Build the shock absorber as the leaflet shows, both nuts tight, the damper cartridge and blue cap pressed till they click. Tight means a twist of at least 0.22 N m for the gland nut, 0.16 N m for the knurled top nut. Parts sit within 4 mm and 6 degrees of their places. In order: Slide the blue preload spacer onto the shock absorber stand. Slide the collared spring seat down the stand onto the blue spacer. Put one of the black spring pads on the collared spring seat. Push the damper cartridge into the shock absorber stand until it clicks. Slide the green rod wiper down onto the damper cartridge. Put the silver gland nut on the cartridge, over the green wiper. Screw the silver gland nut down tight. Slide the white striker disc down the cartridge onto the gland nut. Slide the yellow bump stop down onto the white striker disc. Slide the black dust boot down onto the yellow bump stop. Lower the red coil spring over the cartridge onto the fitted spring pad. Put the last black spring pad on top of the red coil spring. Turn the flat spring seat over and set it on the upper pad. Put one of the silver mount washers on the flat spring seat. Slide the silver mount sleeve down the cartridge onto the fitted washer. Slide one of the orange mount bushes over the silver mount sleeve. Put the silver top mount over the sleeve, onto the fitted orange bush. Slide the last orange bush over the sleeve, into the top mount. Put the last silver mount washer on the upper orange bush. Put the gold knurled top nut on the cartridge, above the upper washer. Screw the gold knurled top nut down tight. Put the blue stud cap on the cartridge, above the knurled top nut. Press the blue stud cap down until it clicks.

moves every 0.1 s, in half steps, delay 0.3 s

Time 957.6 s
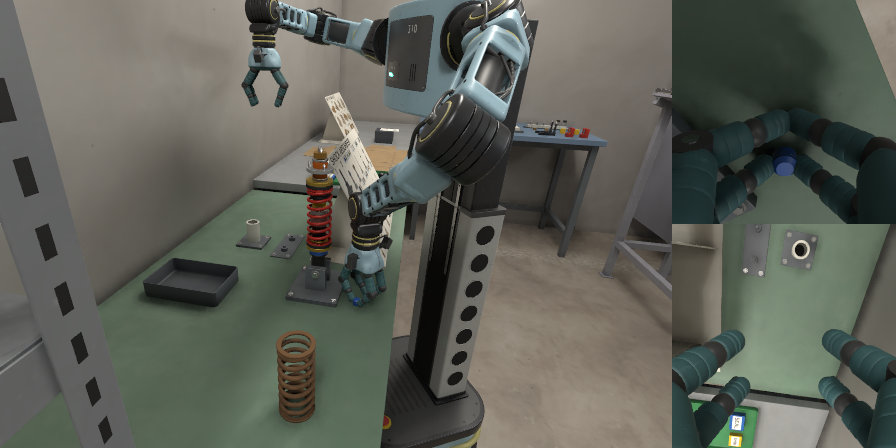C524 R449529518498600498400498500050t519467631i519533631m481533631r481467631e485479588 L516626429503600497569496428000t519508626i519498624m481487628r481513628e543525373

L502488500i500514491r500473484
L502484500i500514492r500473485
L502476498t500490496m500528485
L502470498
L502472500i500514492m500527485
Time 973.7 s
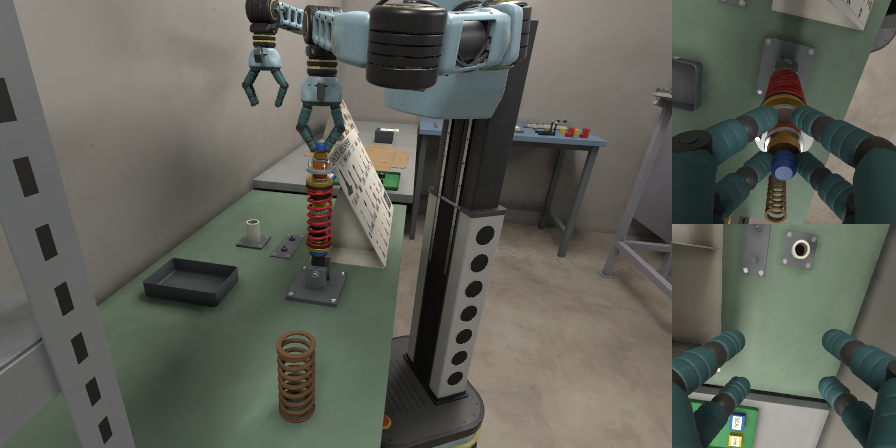C524 R449529519498600497400498500050t519467631i519533631m481533631r481467631e485479589 L491543445504600500600496498008t519512631i519488631m481485632r481515632e522497377

L502500498r500491497
L502496498m500509497
L502494498r500490497
L502492498m500510497
Lr500489497
L502494500m500511496r500489496
hold
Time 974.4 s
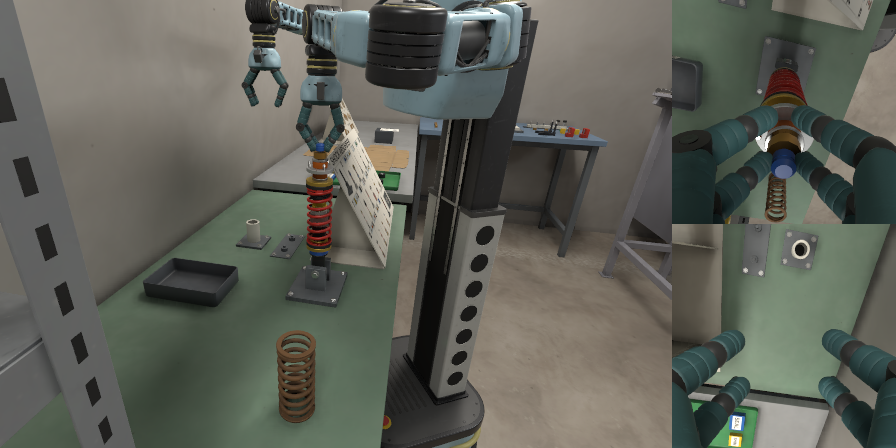C524 R449529519498600498400498500050t519467631i519533631m481533631r481467631e485479589 L491543445504600500600496498008t519512631i519488631m481485632r481514632e522497377

Lr500488495
Lm500512495
hold
Lt500502500i500498500m500511495r500489495
L504498500
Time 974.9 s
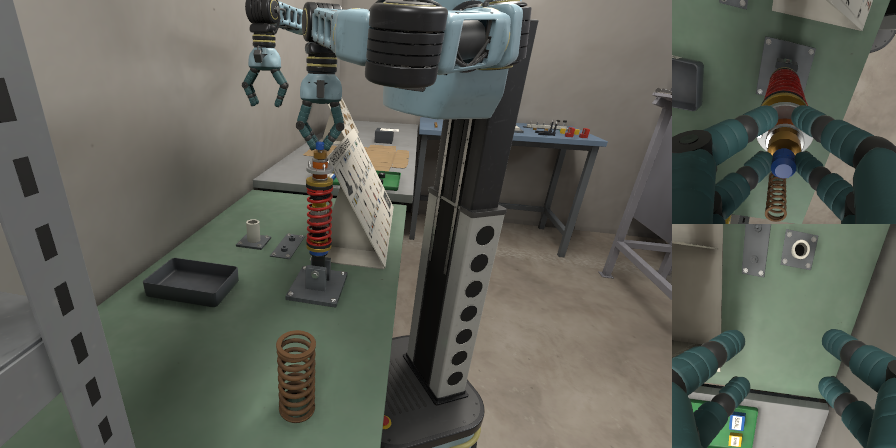C524 R449529519498600497400498500050t519467631i519533631m481533631r481467631e485479589 L491542445504600500600496498008t519512631i519488631m481486632r481514632e522497377

L504494500
L504488498r500489495
L504482498r500489495
L502476498
L502472498r500489495
